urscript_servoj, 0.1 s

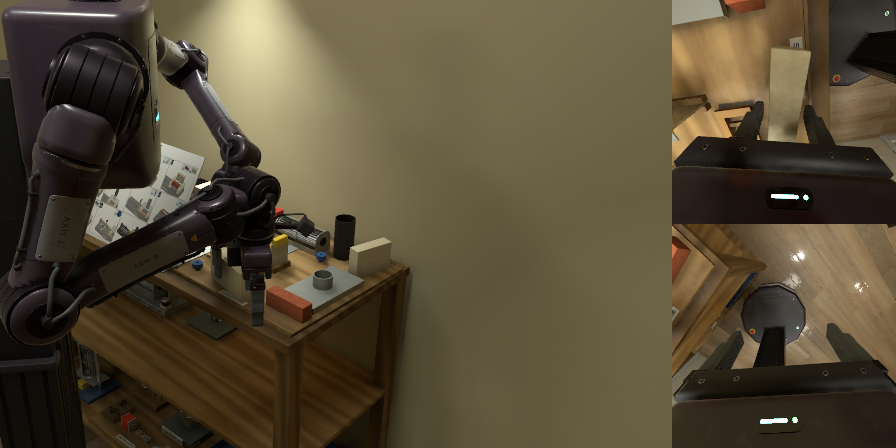R joints -22 8 -24 133 -5 -109 31, 288 -107 188, 0 0 -100, 0 -100 0, 110. L joints 47 66 -97 117 -53 -35 65, 268 249 59, 0 0 -100, -91 -42 0, 52. Torso joints 930. Base. Camera 193 -1067 776, 22 89 -41, 98 -21 6
servoj([-0.3842, 0.1474, -0.4246, 2.3138, -0.0928, -1.9065, 0.5348]) # right
rq_move(0) # right
servoj([0.8257, 1.1447, -1.6871, 2.0427, -0.9244, -0.6043, 1.1408]) # left
rq_move(135) # left
set_torso([0.930])
set_base([0.000, 0.000, 0.0000])

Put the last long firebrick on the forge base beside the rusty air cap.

servoj([0.8267, 1.1444, -1.6855, 2.0414, -0.9264, -0.6019, 1.1407]) # left
rq_move(227) # left
set_base([0.000, 0.000, -0.0001])
